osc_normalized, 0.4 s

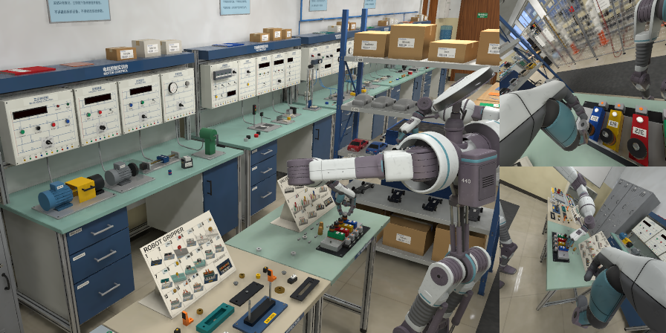R 597 -401 384, 0 0 -100, 17 99 0, 22, tips 24 29 133, 25 88 135, 9 54 92. L 555 67 111, 0 0 -100, 36 93 0, 8, tips 17 -37 152, 28 -76 155, 9 -55 88. Base. Camera -1104 1653 1169, 81 -49 -34, -52 -86 0

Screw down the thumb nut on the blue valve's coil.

[0.000, 0.000, 0.000, 0.000, 0.000, 0.000, 0.63, 0.000, 0.000, 0.000, 0.000, 0.000, 0.000, 0.000, 0.000, 0.000, 0.000, 0.000, 0.000, 0.000, 0.000, 0.000, 1.00, -0.020, -0.030, 0.007, 0.016, 0.017, 0.001, 0.000, 0.000, 0.000, 0.000, 0.000, 0.000]
